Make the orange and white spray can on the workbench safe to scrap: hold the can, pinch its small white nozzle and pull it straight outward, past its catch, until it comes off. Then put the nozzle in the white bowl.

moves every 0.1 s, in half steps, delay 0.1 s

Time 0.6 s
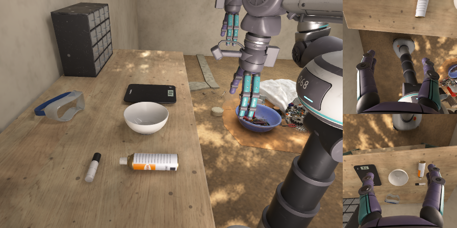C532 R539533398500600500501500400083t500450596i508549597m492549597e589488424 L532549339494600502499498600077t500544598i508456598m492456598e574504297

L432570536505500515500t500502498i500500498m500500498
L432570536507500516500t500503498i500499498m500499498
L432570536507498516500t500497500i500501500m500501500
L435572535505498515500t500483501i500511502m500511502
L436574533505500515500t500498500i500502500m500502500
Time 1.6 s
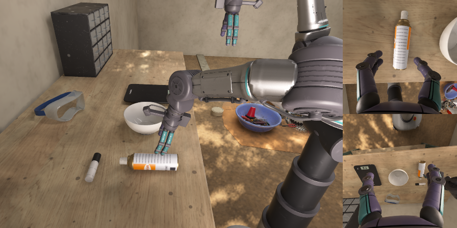C532 R539533399500600500501500400083t500450596i508549597m492549597e589488424 L498590357468594512499487599055t500532597i508465598m492465598e553529318

L494520504
L500502500499500502500t500509499i500494499m500494499
hold
L500498500
hold
L499504502t500497500i500502500m500502500
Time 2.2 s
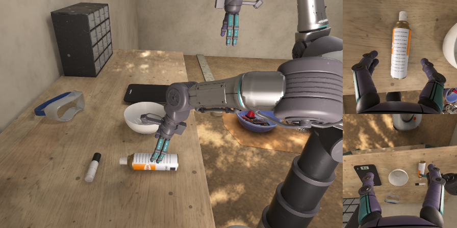C532 R539533398500600500501500400083t500450596i508549597m492549597e589488424 L496594358466593513499486599069t500541596i508460597m492460597e551533320

L496524505t500496500
L492542505t500490501i500506501m500506501
L492546505t500498500i500502500m500502500
L493540506
L493532506t500495500i500506500m500506500
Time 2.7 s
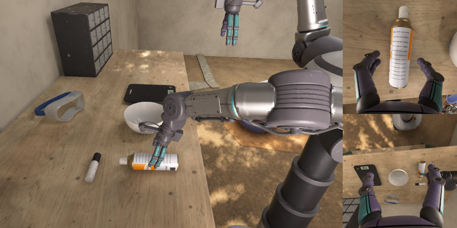C532 R539533398500600500501500400083t500450596i508549597m492549597e589488424 L495602359466593513499486599059t500534596i508464597m492464597e551540323

L494526504t500502500i500501500m500501500
L495522502t500501500
L497516501t500492500i500507500m500507500
L499508502t500500499i500500499m500500499
L500502500t500501500
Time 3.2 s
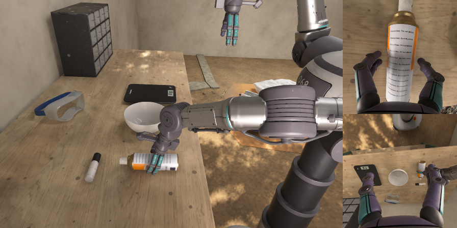C532 R539533398500600500501500400083t500450596i508549597m492549597e589488424 L493609360466593513499486599056t500534596i508467597m492467597e551547327

hold
Lt500499500i500503500m500503500
Lt500496499i500506500m500506500
hold
Lt500496500i500505500m500505500
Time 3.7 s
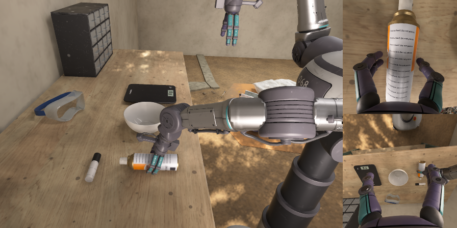C532 R539533398500600500501500400083t500450596i508549597m492549597e589488424 L493609360466593513499486599052t500532596i508469596m492469596e551547327

Li500505500m500505500
Li500505500m500505500
Lt500497500i500505500m500505500
Lt500499500i500505500m500505500
Li500500501m500500501
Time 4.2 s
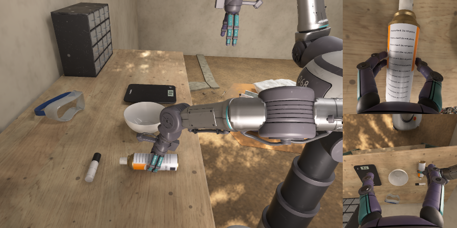C532 R539533398500600500501500400083t500450596i508549597m492549597e589488424 L493609360466593513499486599042t500529596i508476597m492476597e551547327

Lt500490499i500506499m500506499
Lt500481496i500512497m500512497
Lt500477494i500517495m500517495
hold
R498502499497500501500t500502500i500498500m500498500 L500496500t500477494i500518496m500518496
R487518499487502499500t500505502i500496501m500496501 L500484500499506502500
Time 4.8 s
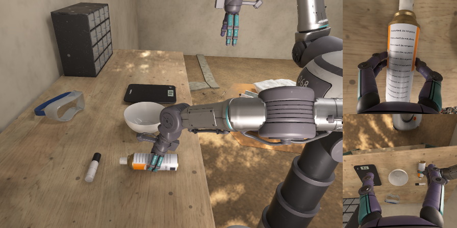C532 R539533398500600500501500400083t500450596i508549597m492549597e589488424 L493609360466593513499486599039t500527596i508477596m492477597e551547327

R475532499477506499500t500516504i500488503m500488503 L502474501497516503500
R468538498472506500500t500502500i500498500m500498500 L503474499495526507500
R469540497470506499500t500500498i500498499m500498499 L503478499495532509500
R472540495470506499500t500497497i500500498m500500498 L503480497493534508500
R471538497472506500500t500501499 L503480497495536509500
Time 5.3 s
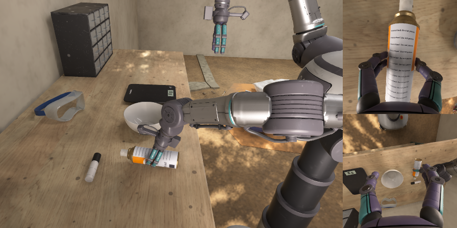C532 R533541398500598479497479402074t500457598i508542598m492542598e583492430 L493604360464592516517490598039t500527596i508477597m492477597e550543323

R471538497472506500500t500503499i500497499m500497499 L503482497495536509500
R470540495472506500500t500506501i500496501m500496501 L504482495495534509500
R470540495471504497500t500521500i500484501m500484501 L504482495496534509500
R470540495471504497500t500501500i500498500m500498500 L504482495498536510500
R471538493473506498500t500499499i500498499m500498499 L505482493498536510500
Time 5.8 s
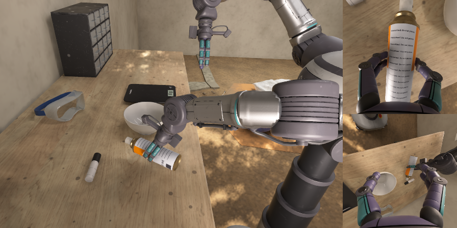C532 R524552396499589454491454412060t500465597i508536598m492536598e574501438 L494599359463590524549498587038t500527596i508477597m492477597e551540317

R471538491473504498500t500495499i500499499m500499499 L507482492498534510500
R473540492471504497500t500500499 L509484493498534510500
R471540491471506497500t500504500i500496500m500496500 L507486492498536510500
R472540489471504497500t500505500i500496500m500496500 L508486490500536511500
R473540487471504497500i500495500m500495500 L511488489502534511500
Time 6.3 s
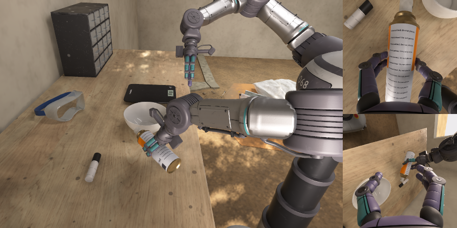C532 R516563394499573432486432428054t500466596i508531597m492531597e565514443 L496594358464587535576505565038t500527596i508477597m492477597e552539310

R473538485472504495500t500503500i500495500m500495500 L511488489503534510500
R474538484472504495500t500502500i500495500m500495500 L511490487503536510500
R475540482471504497500t500503500i500496500m500496500 L513492488503536510500
R476538480471504497500t500503500 L513494488505536510500
R479536477472502495500t500503500 L512496485505536508500
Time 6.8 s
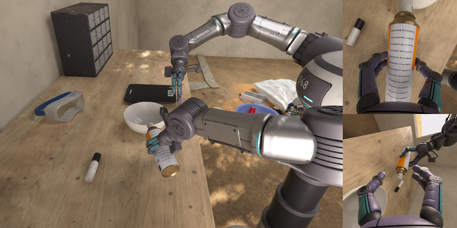C532 R508573389498552414481416450042t500471596i508525597m492525597e558531444 L499591355470582548592512537038t500527596i508477597m492477597e555542301

R482534469474502496500t500504499i500496499m500496499 L512496485505534508500
R487528467478502496500t500512497i500490498m500490498 L512496485505534508500
R493520469484502496500t500501500i500501500m500501500 L513498488505532508500
R497510480t500499501i500503501m500503501 L509500493504520506500
R500504494497500501500i500505501m500505501
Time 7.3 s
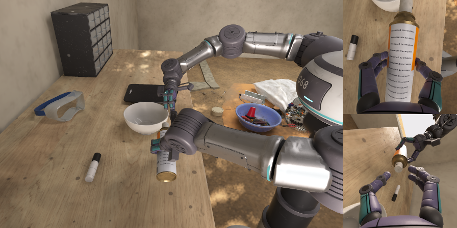C532 R504581381498532405477408470027t500480595i508518596m492518596e554546437 L502591351481577560598519507038t500527596i508477597m492477597e557547296

R500500500t500499500
hold
R501502496t500501500i500499500m500499500
R499510480496500499500t500506499i500496499m500496499 L500498500
R498518467492500499500t500502500i500499500m500499500
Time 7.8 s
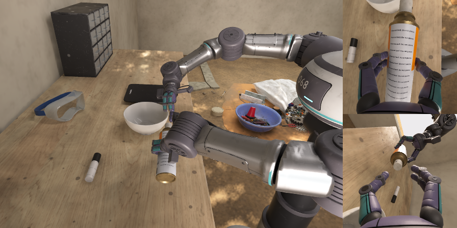C532 R504582380498531405477407471035t500476596i508523597m492523597e553547436 L503591351482577562598520504038t500527596i508477597m492477597e557548296

R499518465494498500500t500504499i500496499m500496499
R501512470496498500500t500499500i500501500m500501500
R501508477497500501500
R500506483
R500502489
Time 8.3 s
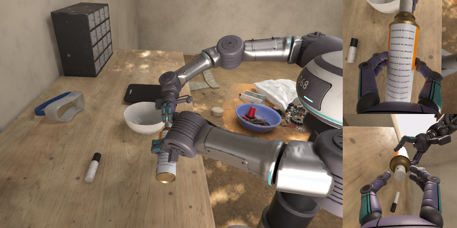C532 R503586372498526403477406475030t500479596i508521596m492521596e552552430 L503590351482577562598520504038t500527596i508477597m492477597e557548296

hold
Li500517495m500518494
Rt500501500i500498500m500498500
R502500501t500504500i500496500m500496500
Ri500496500m500496500
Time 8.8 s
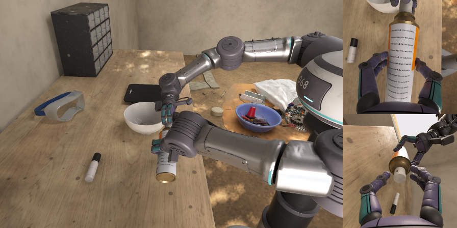C532 R503586371498526403477406475031t500479596i508521596m492521596e552552429 L503590351482577562598520504038t500527596i508477597m492478597e557548296

Rt500504500i500496500m500496500
Rt500504500i500496500m500496500
Rt500504500i500496500m500496500
Rt500504500i500496500m500496500
Rt500504500i500496500m500496500
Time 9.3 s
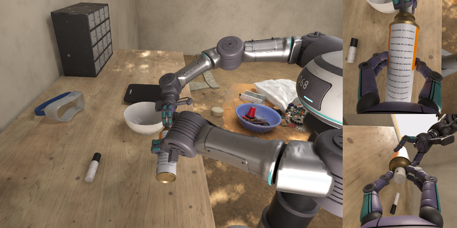C532 R503587371498526403477406475019t500485596i508515596m492515596e552552429 L503591351482577562598520504038t500527596i508477597m492478597e557548296

Rt500504500i500496500m500496500
Rt500499500i500496500m500496500
Ri500496500m500501500
Ri500495500m500501500
Ri500495500
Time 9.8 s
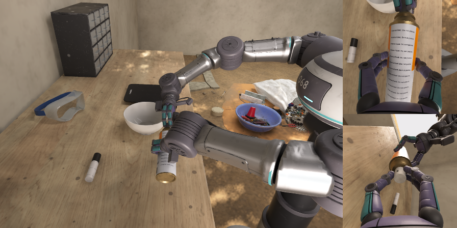C532 R503586371498526403477406475014t500486596i508511597m492512597e552552429 L503591351482577562598520504038t500527596i508478597m492478597e557548296

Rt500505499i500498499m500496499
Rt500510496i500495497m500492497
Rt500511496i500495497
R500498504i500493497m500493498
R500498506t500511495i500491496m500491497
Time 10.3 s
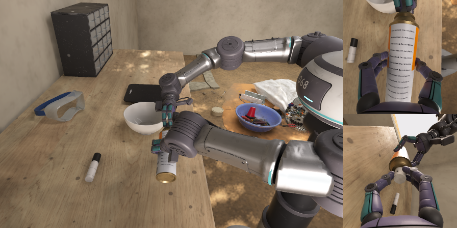C532 R503586371498526403477406475012t500487595i508509596m492511596e552552429 L503590351482577562598520504038t500527596i508478597m492478597e557548296

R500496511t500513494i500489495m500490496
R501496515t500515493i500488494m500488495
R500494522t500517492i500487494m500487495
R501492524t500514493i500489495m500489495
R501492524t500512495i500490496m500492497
